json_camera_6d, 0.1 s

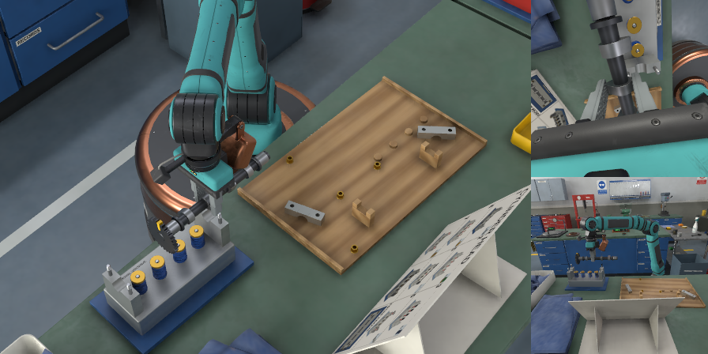R -107 47 1658, 3 65 76, -71 -52 47, 35. Camera 1533, -2 -64 -77
{"arm": {"position": [-0.107, 0.047, 1.658], "rotation": [-0.703, 0.558, -0.441, -0.710, -0.520, 0.474], "gripper": 0.035}}

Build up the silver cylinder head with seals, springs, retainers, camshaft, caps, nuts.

{"arm": {"position": [-0.175, 0.074, 1.637], "rotation": [-0.709, 0.549, -0.442, -0.705, -0.533, 0.468], "gripper": 0.000}}
